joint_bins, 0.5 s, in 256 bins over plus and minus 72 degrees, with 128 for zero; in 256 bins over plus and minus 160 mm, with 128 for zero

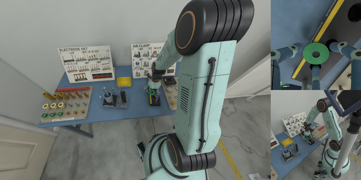R joints 17 21 122 5 29 95, 371 -121 903, 0 0 -100, -44 -90 0, 65, tips 0 -40 147, 35 20 146, -35 20 147. Torso joints 280. Base. Head -24 54. Camera 39 180 1520, 53 -24 -81, -41 -91 0

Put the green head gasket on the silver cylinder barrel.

128 129 128 128 127 128 117 128 128 128 128 128 128 128 128 128 128 128 128 128 128 128
